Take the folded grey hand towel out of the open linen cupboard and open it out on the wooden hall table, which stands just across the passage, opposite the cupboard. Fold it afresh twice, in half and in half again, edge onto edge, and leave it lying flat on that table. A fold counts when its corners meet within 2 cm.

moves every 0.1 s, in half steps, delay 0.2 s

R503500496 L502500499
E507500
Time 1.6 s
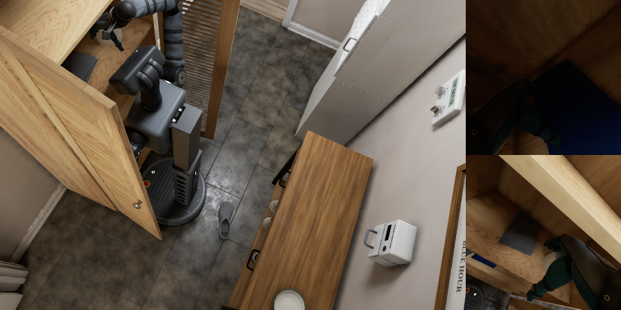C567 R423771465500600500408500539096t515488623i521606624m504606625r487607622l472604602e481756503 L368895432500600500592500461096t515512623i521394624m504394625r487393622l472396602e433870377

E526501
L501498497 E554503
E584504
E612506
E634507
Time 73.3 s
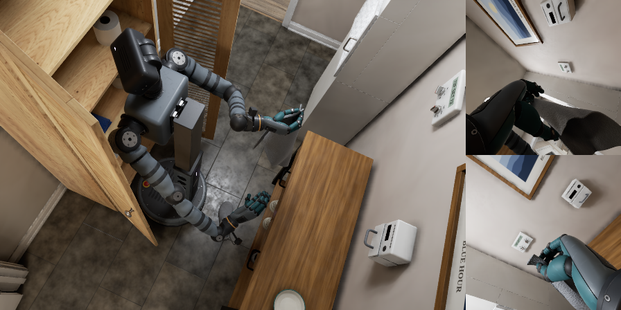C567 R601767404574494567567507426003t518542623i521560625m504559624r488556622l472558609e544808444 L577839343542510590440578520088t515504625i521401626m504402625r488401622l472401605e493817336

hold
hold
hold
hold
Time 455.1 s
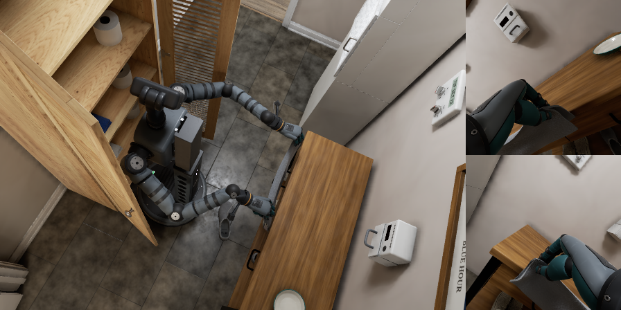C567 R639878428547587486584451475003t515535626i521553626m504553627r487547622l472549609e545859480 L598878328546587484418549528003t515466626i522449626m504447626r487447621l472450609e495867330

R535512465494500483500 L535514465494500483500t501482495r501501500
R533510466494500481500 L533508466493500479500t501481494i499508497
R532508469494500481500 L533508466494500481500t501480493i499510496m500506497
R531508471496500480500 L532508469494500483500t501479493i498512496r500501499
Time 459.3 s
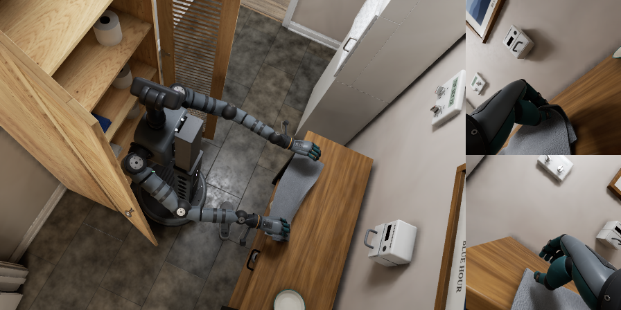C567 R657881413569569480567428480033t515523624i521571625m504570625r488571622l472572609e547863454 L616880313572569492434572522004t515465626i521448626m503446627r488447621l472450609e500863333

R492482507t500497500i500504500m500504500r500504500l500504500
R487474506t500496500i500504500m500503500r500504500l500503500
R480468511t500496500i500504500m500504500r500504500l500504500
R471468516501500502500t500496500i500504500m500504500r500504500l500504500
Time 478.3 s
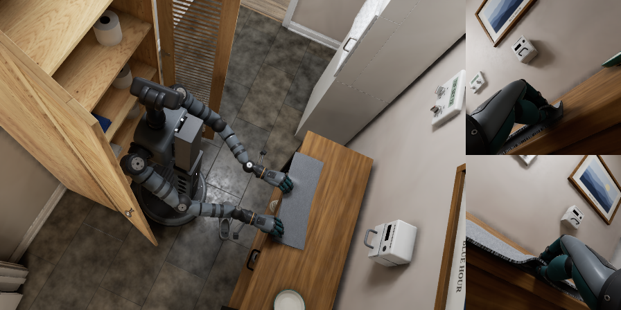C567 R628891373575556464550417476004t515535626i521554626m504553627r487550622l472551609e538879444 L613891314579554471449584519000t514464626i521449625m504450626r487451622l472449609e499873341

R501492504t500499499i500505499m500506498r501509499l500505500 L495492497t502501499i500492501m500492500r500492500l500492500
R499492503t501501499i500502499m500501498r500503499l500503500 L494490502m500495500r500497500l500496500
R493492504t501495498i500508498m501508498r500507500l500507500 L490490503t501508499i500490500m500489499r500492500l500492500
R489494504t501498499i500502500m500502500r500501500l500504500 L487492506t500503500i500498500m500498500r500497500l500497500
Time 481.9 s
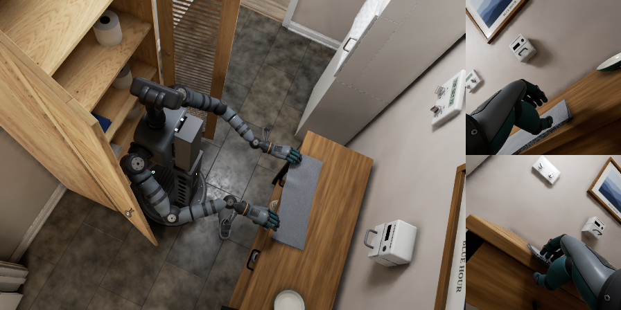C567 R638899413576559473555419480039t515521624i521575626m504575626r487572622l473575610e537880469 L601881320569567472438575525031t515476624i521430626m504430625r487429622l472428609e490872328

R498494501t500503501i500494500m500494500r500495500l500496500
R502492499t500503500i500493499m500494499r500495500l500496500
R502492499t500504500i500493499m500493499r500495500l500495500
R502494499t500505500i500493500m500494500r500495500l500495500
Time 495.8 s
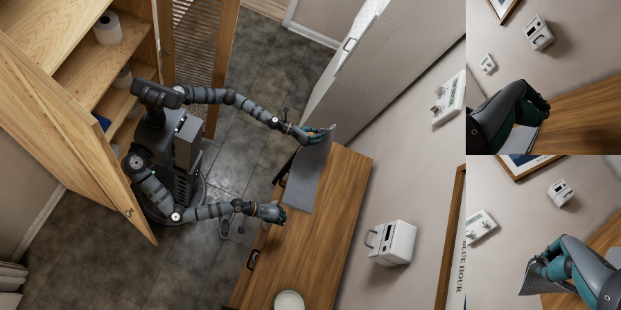C567 R654843423598505519520469407003t512535625i520554626m503553627r487548622l472549609e547859472 L610870323568571480428569501000t514460624i521451625m505450625r487449622l473447609e495863327

R467504450525516500500e498504501
R465508444528518501500e501502496 Lt501496499i501498500
R466508440530520501500e503498491
R468512435530520501500e505500482
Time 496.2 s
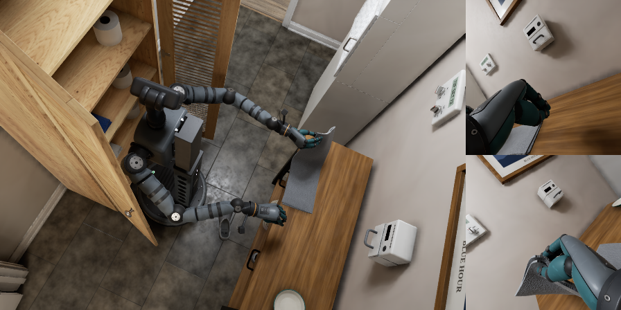C567 R649844415599504511512483402003t512536625i520554626m503553627r487548622l472549609e547859473 L610870323568571480428569501000t514460624i521451625m505450625r487449622l473447609e495863327

R469512430527520500500e505502475 Lt500497498
R465514425525520500500e507502468 Li500498500
R465516425525518500500e505504465 Li500498500
R468520426525518498500e506504460 Lt500496499
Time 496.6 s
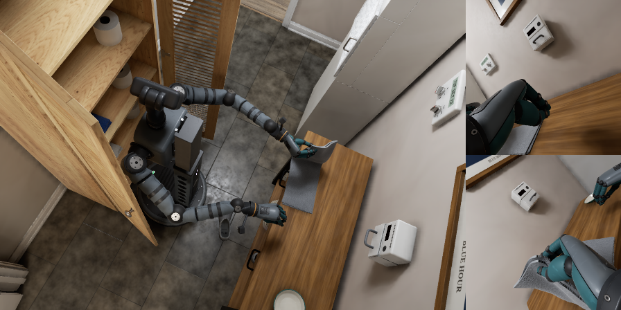C567 R642847398600504495495506400003t511536625i520554626m503553627r487548622l472549609e547860469 L610870323568571480428569501000t514460624i522451625m505450625r487449622l473447609e495863327

R471526430525518498500e505502458
R471534431525516498500e503502459
R471542436527516498500e502502460
R473548442526516496500e500504460
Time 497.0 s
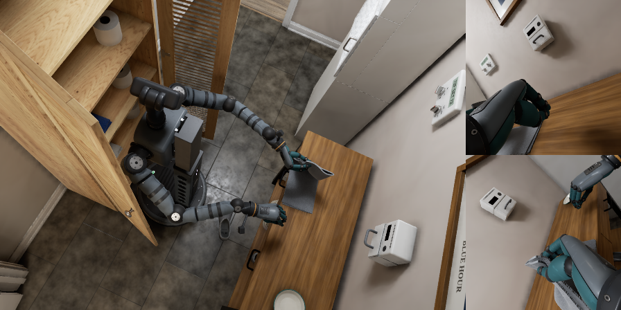C567 R637852384599505484484522404003t511536625i520554626m503553627r487548622l472549609e548862461 L610870323568571480428569501000t514460624i522451625m505450625r487449622l473447609e495863327

R477554449526514496500e498504461
R481558456526514496500e498504463
R483558461526516496500e498502463
R485556467528516495500e496502461
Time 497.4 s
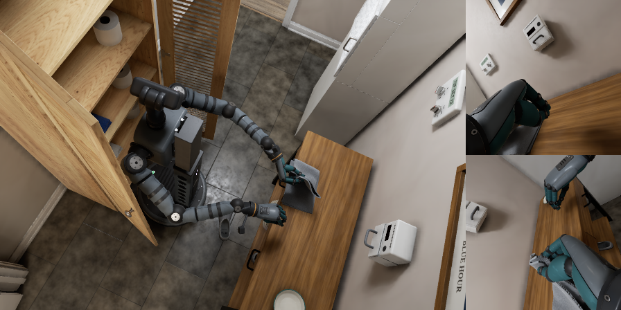C567 R632864371597506474474541412003t511536625i520554626m503553627r487548622l472549609e548863453 L610870323568571480428569501000t514460624i522451625m505450625r487449622l473447609e495863327

R486552469527512493500e495500459
R486548471525510492500e493500458
R487542473523508493500e493500458 Li500499500
R486540477523508494500e491500459
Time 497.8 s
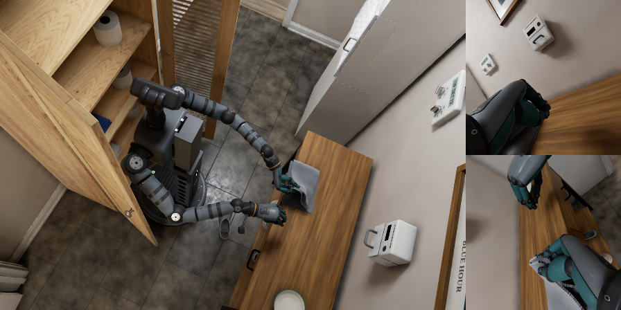C567 R629877362594507466468559426003t510536625i520554626m503554627r487548622l472549609e546864445 L610870323568571480428569501000t514460624i522451625m505450625r487449622l473447609e495863327

R491528484518506496500e493498465
R494512494508502498500
hold
hold
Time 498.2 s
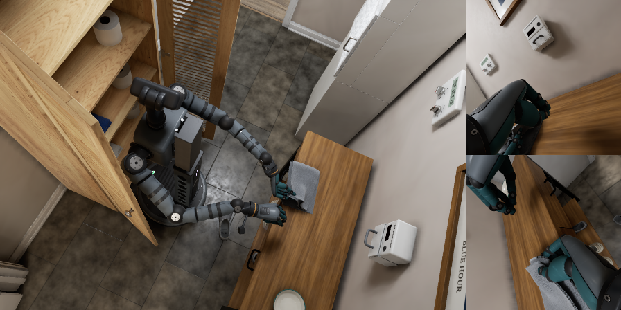C567 R628884358592509462467570437003t510536625i520554626m503554627r487548622l472548609e545864440 L609870323568571481428569501000t514460624i522451625m505450625r487449622l473447609e495863327

hold
hold
hold
R495498504
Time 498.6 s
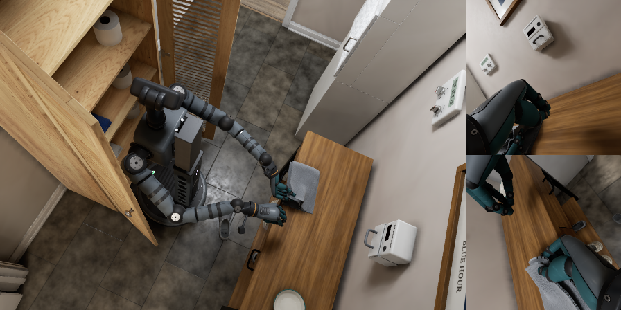C567 R628884358592508462468570437003t510536625i520554626m503554627r487548622l472548609e545864440 L610870323568571481428569501000t514460624i522451625m505450625r487449622l473447609e495863327

Li500498500
hold
hold
L491488511506502498500
L486476521513506496500i501498500
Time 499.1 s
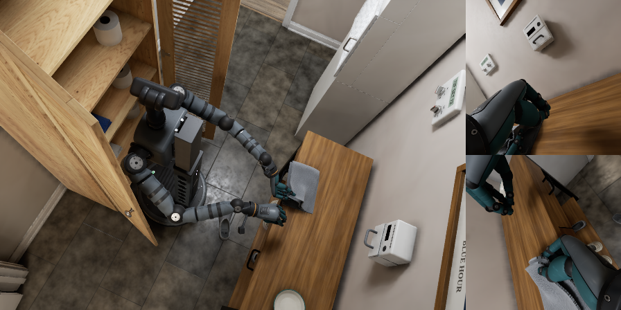C567 R628884358592508462468570437003t510536625i520554626m503554627r487548622l472548609e545864440 L609870323568571481428569502000t513460624i521451625m505450625r487449622l473447609e495863327

L483470525517506494500
L485472524516504497500
L490482514510502499500
Li500498500
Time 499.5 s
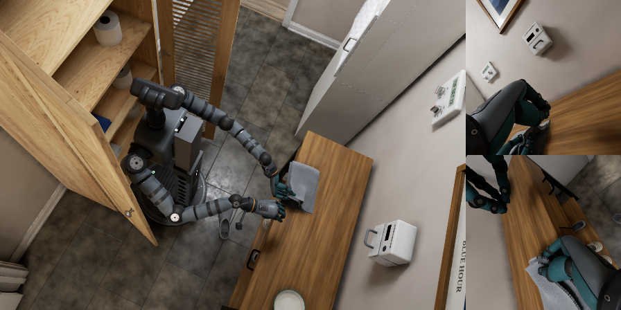C567 R628884358592508462468570437003t510536625i520554626m503554627r487548622l472548609e545864440 L607864328569571486430571512000t514460624i522451625m505450625r487449622l473447609e494864327

Li500498500
Li500498500
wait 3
L499500503
hold
R497498503
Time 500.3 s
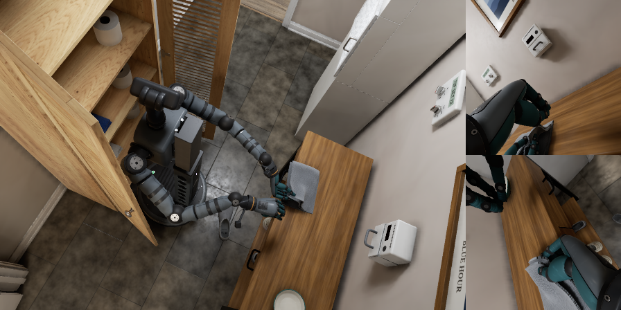C567 R628884358592508462468570437003t510536625i520554626m503554627r487548622l472548609e545864440 L607864328569571487430571513000t513460624i522451625m505450625r487449622l473447609e494864327

hold
hold
R496500501512502492500
R498504501523502486500e496496480
R497504499527502485500
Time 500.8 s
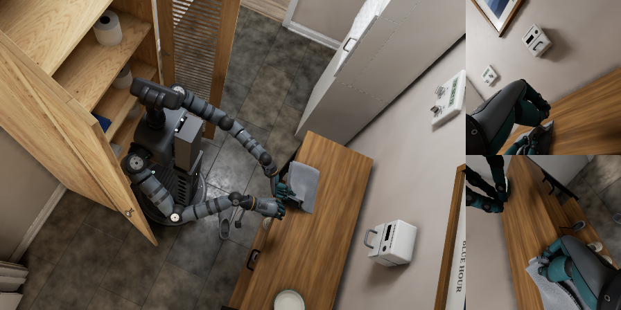C567 R628884358592507462469573439003t510536625i520554626m503554627r487548622l472548609e545864440 L607864328569571487430571513000t513460624i522451625m505450625r487449622l473447609e494864327

R496506499529502484500e493500477
R496504501528502483500
R496508501529502484500e493498477
R496504501529500484500e492496475
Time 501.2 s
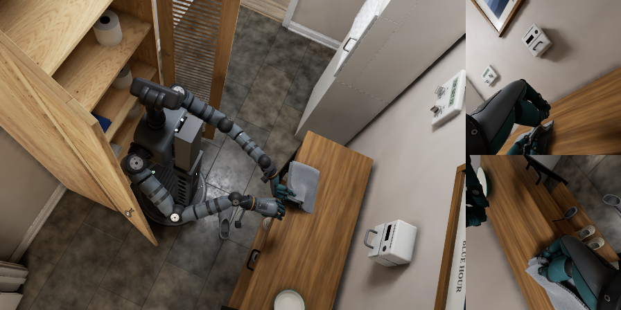C567 R628886357592504462478587457003t509536625i520553626m503554627r487548622l472548609e544864436 L607864328569571487430571513000t513460624i522451625m505450625r487449622l473447609e494864327

R494506502529500484500
R495508504529500484500e494498481
R496508506527500485500e491502480
R496508506517500493500 L499498503
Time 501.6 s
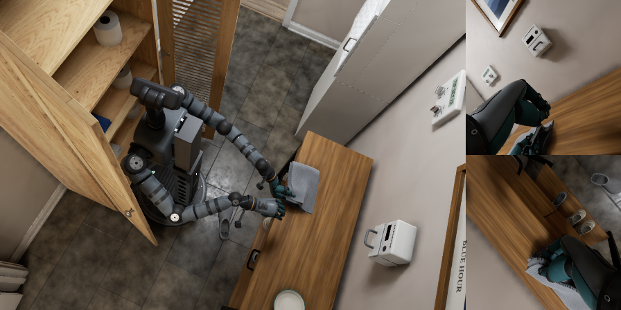C567 R628886357592500462491597479002t509536625i520553626m503553627r487548622l472548609e543864432 L607864328569571487430571513000t513460624i522451625m505450625r487449622l473447609e494864327

hold
hold
hold
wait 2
R496500508491500505500
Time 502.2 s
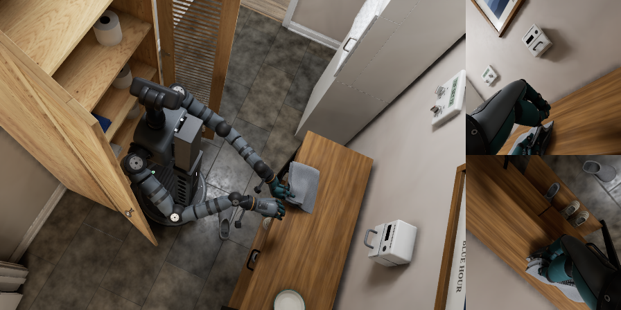C567 R627886357592500462493598484002t509536625i520553626m503553627r487548622l472548609e542864431 L607864328569571487430571513000t513460624i522451625m505450625r487449622l473447609e495864327

R497494509481500513500
R497492509475500514500e508500518
R496492506475500514500e509494520
R496492506477498514500e505496515
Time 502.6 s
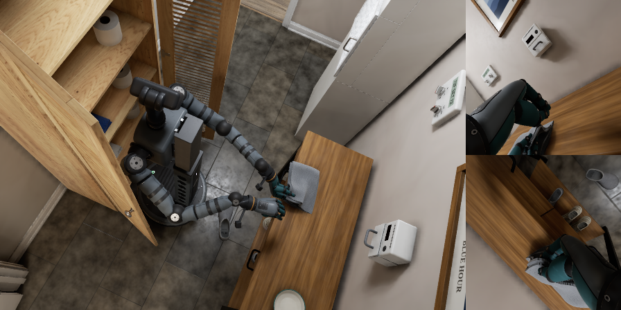C567 R627886358592503462486595473002t509536625i520553626m503553627r487548622l472548609e543864434 L607864328569571487430570513000t513460624i522451625m505450625r487449622l473447609e495864327

R493492504479498513500e504498513
R495496504485500507500e505496509
hold
hold
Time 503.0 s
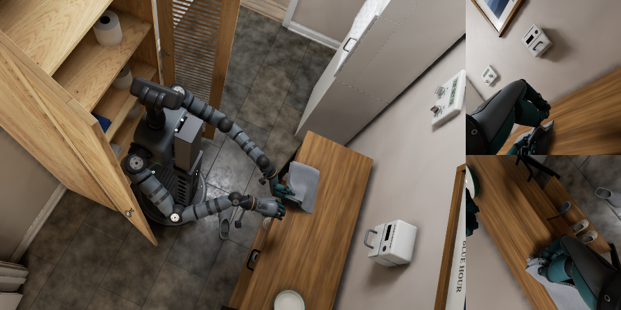C567 R627885359592505462478589459002t510536625i520553626m503553627r487548622l472548609e544864438 L607863328569571487430571513000t513460624i522451625m505450625r487449622l473447609e494864327

hold
R496498501
hold
R496498499
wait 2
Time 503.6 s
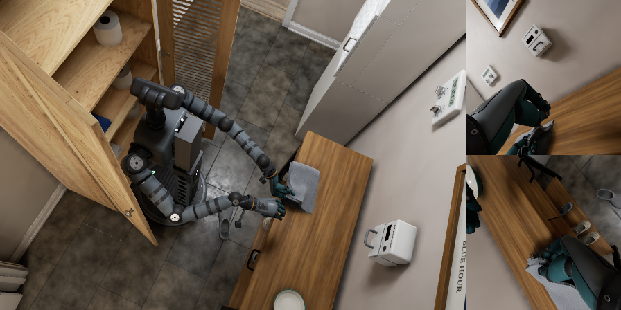C567 R627885358592505462478588459002t510536625i520553626m503553627r487548622l472548609e545864438 L607864328569571487430571513000t513460624i522451625m505450625r487449622l473447609e494864327

hold
R498484507487494506500
R500470513474488511500 Li501498500
R502468514468486512500
R502468514468486512500
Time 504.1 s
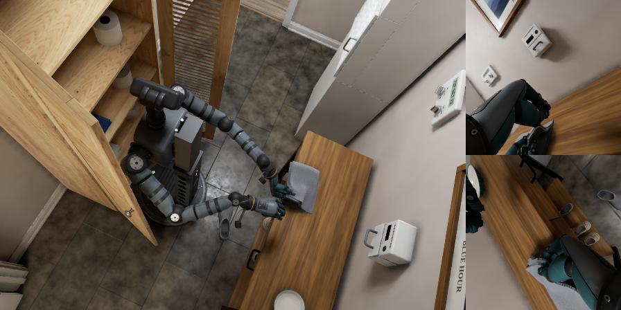C567 R627882359593505465477585452002t510536625i520553626m503553627r487548622l472548609e545865440 L607864328569571487430571513000t513460624i522451625m505450625r487449622l473447609e494864327

R502468512468486512500e505496515
R502470512470486512500e507492515
R502472512470484512500
R500474513468486512500
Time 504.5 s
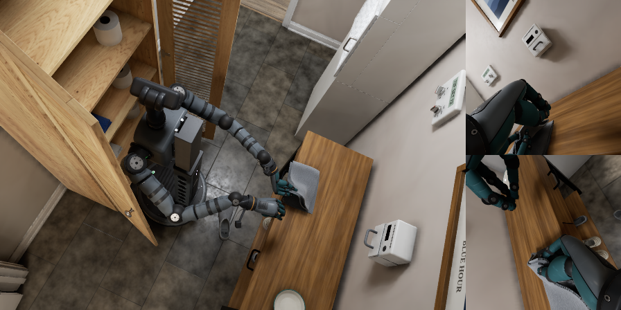C567 R629876362596507474476568431002t511536625i520553626m503553627r487547622l472548609e546865444 L607864328569571487430571513000t514460624i522451625m505450625r487449622l473447609e494864327

R500478513468486512500
R502480512470486512500
R503482510470486510500 Li500498500
R504480511468486506500e496508501
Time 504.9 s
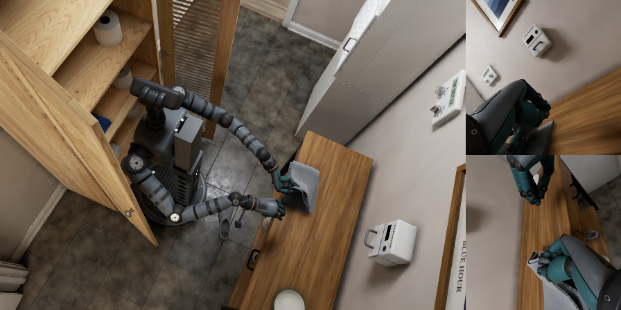C567 R629871365598512482479548415002t512536625i520553626m503553627r487547622l472548609e545868445 L607863328569571487430571513000t514460624i522451625m505450625r487449622l473447609e494864327

R504482511466486507500e499504504
R504482513467486509500e498504501 Li500498500
R504482511469486508500e496506495
R506482511468486506500e494506489
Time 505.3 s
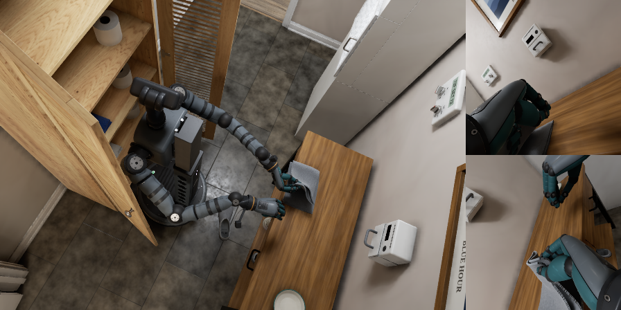C567 R631867367598515490486524404002t513536625i520553626m503553627r487546622l472548609e544870446 L607864328569571487430570513000t514460624i522451625m505450625r487449622l473447609e494864327

R506486511467486509500e493508485
R507488508467486509500e492508482
R506488506466486507500e491508478
R506490506468486506500e489508474
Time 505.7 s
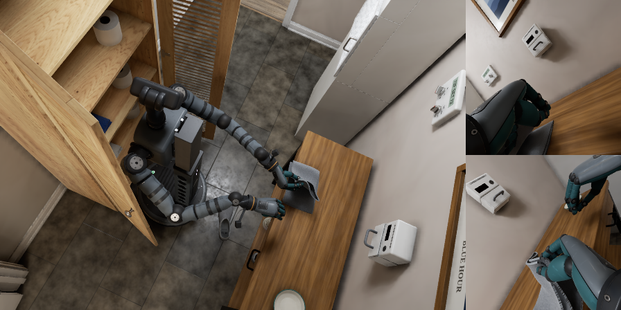C567 R633864370598520496496499400003t513536625i520553626m503553627r487546621l472548609e542872444 L607863328569571487430571513000t514460624i522451625m505450625r487449622l473447609e494864327

R504492505469486508500e489506472
R505496503469486508500e491500471
R502506493473488507500
R499522484478492505500
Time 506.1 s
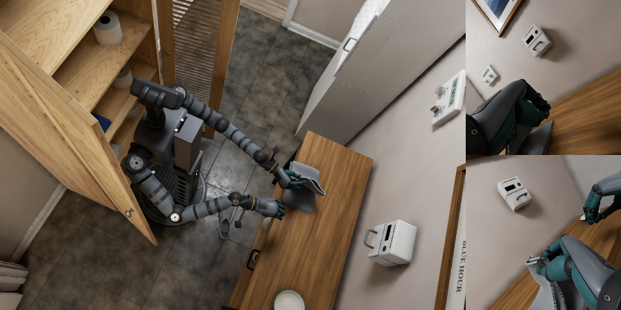C567 R635862371597526501509473404003t514536625i520553626m503553627r487546621l472548609e540873439 L607863328569571487430571513000t514460624i522451625m505450625r487449622l473447609e494864327

R494536475485496505500
R492544469489496504500
R491540471490498503500
R493520485
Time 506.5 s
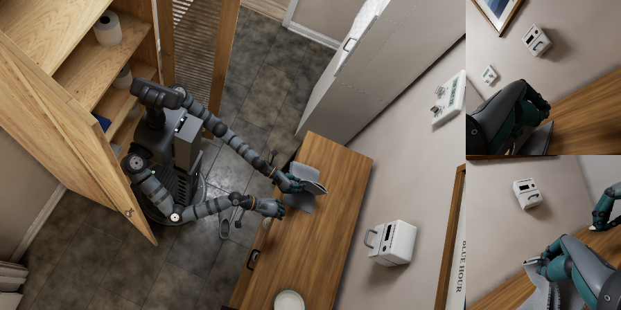C567 R635870365595530502515461409002t515536625i520554626m503552627r487546621l472548609e537873431 L607864328569571487430571513000t514460624i522451625m505450625r487449622l473447609e494864327

R496502499
hold
hold
hold
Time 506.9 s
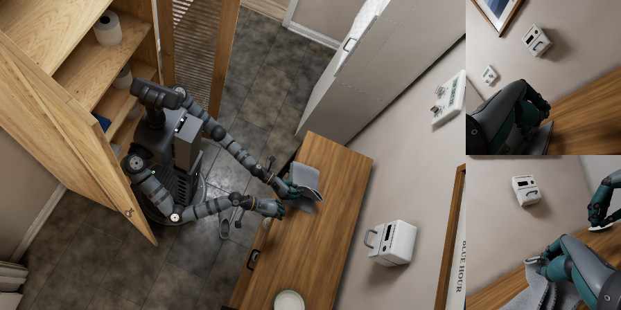C567 R634873363595531502515459410002t515536625i520554626m503552627r487546621l472548609e536873429 L607864328569571487430571513000t514460624i522451625m505450625r487449622l473447609e494864327

hold
R498496507
hold
hold
hold
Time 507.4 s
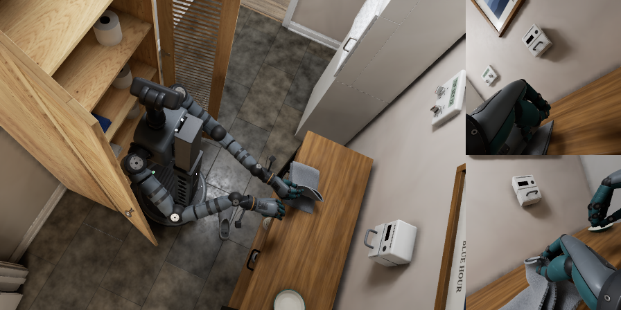C567 R635873363595531502515459410002t515536625i520554626m503552627r487546621l472548609e537873429 L607864328569571487430571513000t514460624i522451625m505450625r487449622l473447609e494864327

hold
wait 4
R492506494504500499500e503492495
R489516487510502499500e504488492 Li501498500
R489518487516504499500e508486498
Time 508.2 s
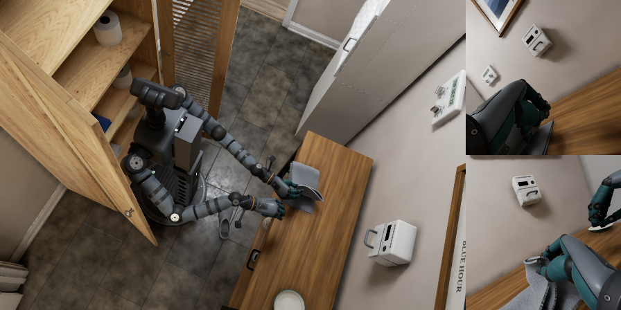C567 R634874362595530502514462409002t515536625i520554626m503552627r487546621l472548609e537872429 L607864328569571487430571513000t514460624i522451625m505450625r487449622l473447609e494864327

R490516489520508498500e513482506
R492514494526512496500
R492512496528514495500
R496504499518510498500
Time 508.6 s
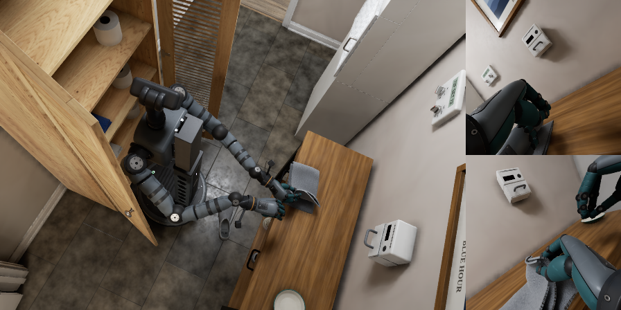C567 R633878359596528501508475403003t514536625i520554626m503552627r487546621l472548609e539869431 L607863328569571487430571513000t514460624i522451625m505450625r487449622l473447609e494864327

hold
hold
R496500501500500500500
Li500498500
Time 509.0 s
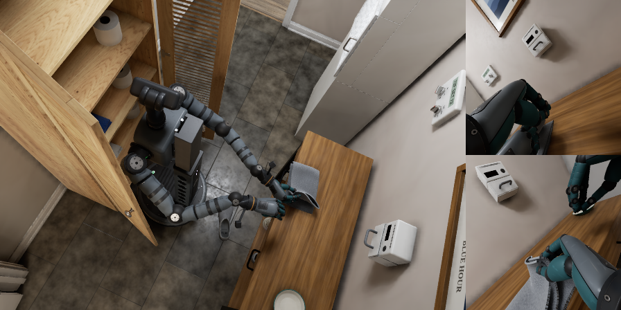C567 R633878359596527499504483401003t514536625i520554626m503553627r487546621l472548609e541867433 L607864328569571487430571513000t514460624i522451625m505450625r487449622l473447609e494864327

hold
hold
Li500498500
hold
R494498502
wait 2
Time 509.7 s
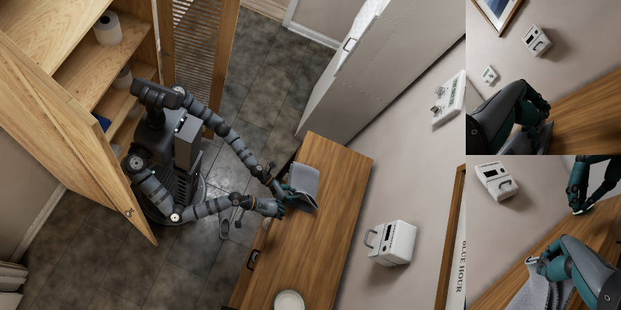C567 R632879358596527499504483401003t514536625i520554626m503553627r487546621l472548609e541867433 L607864328569571487430571513000t513460624i522451625m505450625r487449622l473447609e494864327

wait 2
R496500501513506496500
R496504501527514491500e512482511
R497504505530516490500e511486513
R495504504531516492500e507492508
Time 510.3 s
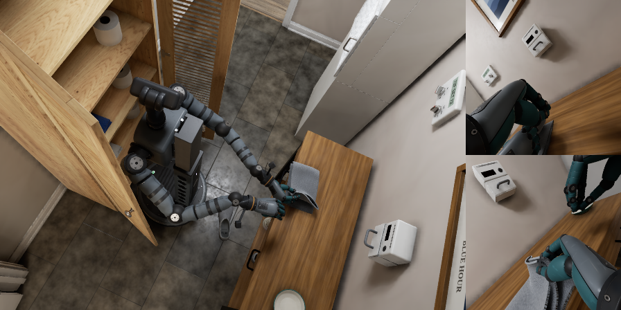C567 R632879358597525498500491400003t514536625i520554626m503553627r487546621l472548609e543866435 L607864328569571487430571513000t513460624i522451625m505450625r487449622l473447609e494864327

R494502502531516492500e504494505
R494504500531516492500e500496500
R494504502530516490500e502496499
R492506501532516488500e502494499
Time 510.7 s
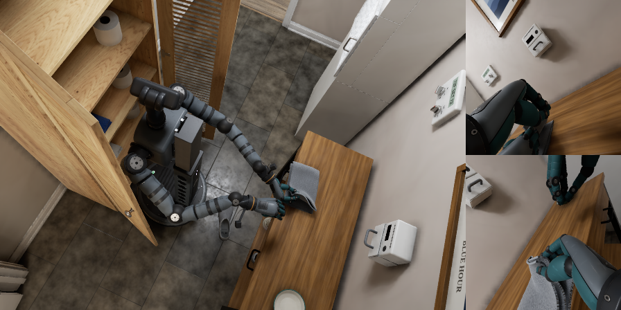C567 R632880358598520491489514402003t513536625i520554626m503553627r487546621l472548609e544865437 L607864328569571487430571513000t513460624i522451625m505450625r487449622l473447609e494864327

R492504502532514488500e501494497
R492504502532514488500e501494496
R490506501532516488500e501496496
R490504501529514486500e500496494
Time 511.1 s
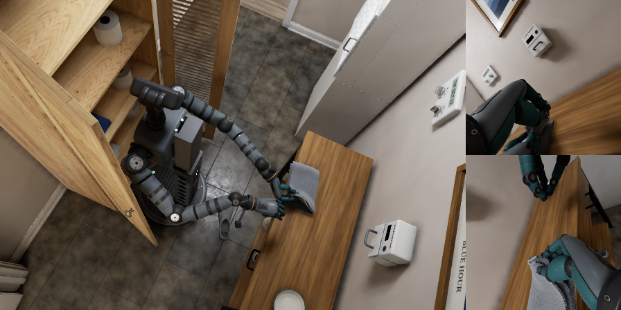C567 R631881358598514483479541411002t513536625i520554626m503553627r487546621l472548609e544865437 L607863328569571487430571513000t513460624i522451625m505450625r487449622l473447609e494864327

R492502502529514486500e499496490
R492504502530512488500e498496488
R492504502519508494500e499498490
hold
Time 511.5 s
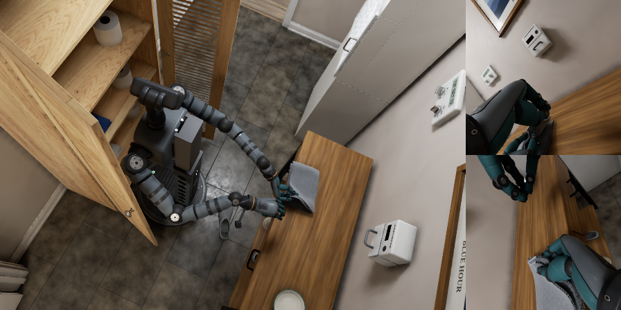C567 R631882357597509476475559423002t512536625i520554626m503553627r487546621l472548609e544864437 L607863328569571487430571513000t513460624i522451625m505450625r487449622l473447609e494864327

R496498501
hold
R496498501499500498500
hold
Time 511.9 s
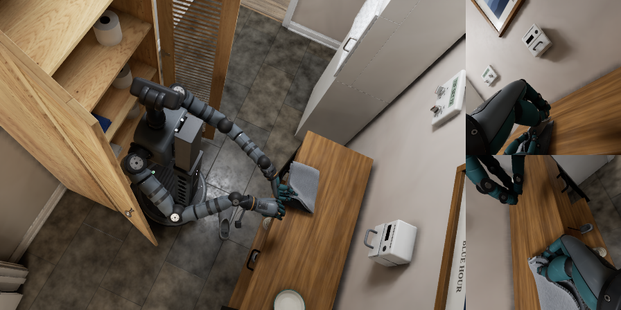C567 R630882357596509475475564427002t512536625i520554626m503553627r487546621l472548609e544864436 L607864328569571487430571513000t513460624i522451625m505450625r487449622l473447609e494864327

hold
hold
hold
R493500504514504498500
R489502506527508493500e499494492
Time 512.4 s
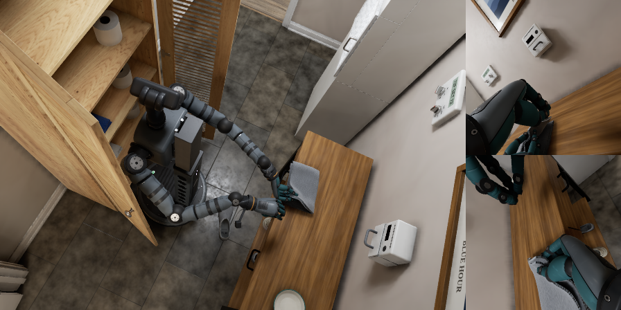C567 R630882357596508475475564427002t512536625i520554626m503553627r487546621l472548609e544864436 L607863328569571487430571513000t513460624i522451625m505450625r487449622l473447609e494864327

R489500506527510491500e496500489
R489504504521508493500i500489496l500501500e496502489
R492500502513504496500t504512496i500494498m501498497r500504500l499505501 Li501498500
R494498502t504500499i500505500m501507499r500510500l499514501
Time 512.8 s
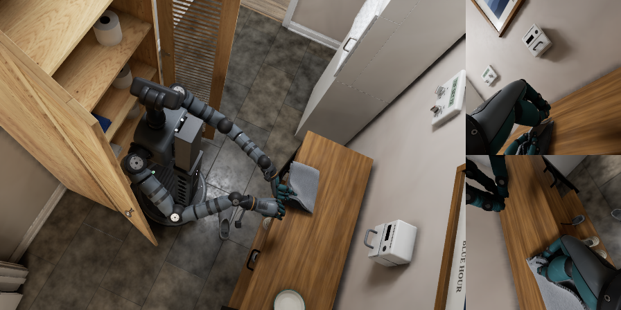C567 R629883358595508470475577442002t512536625i521554626m503553627r487546622l472549609e544864436 L607864328569571487430571513000t513460624i522451625m505450625r487449622l473447609e494864327

R496496501t503492499i500511499m501512499r499518501l499516501
R497494503t503490499i500513499m501512498r500514500l501516500
Rt502490500i500512499m500509499l502507499
R494496502t500495500i500505500m500503500r501506500l501506499
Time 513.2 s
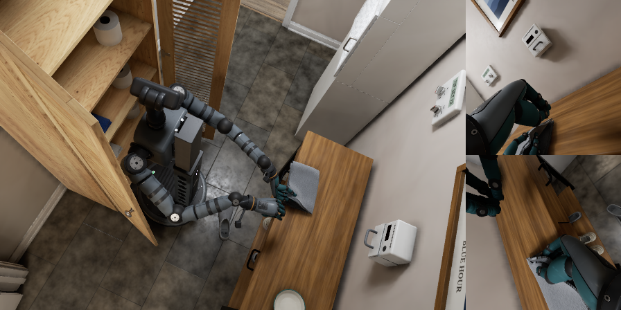C567 R629883357595509470475579444017t515531624i521562625m504564626r487562622l471564610e544864436 L607864328569571487430571513000t514460624i522451625m505450625r487449622l473447609e494864327

R492498502t500499500l501504499
R490498503i500498500r500503500l500505500
R483498506499498503500 Li500498500
R470498505497498505500e504508524
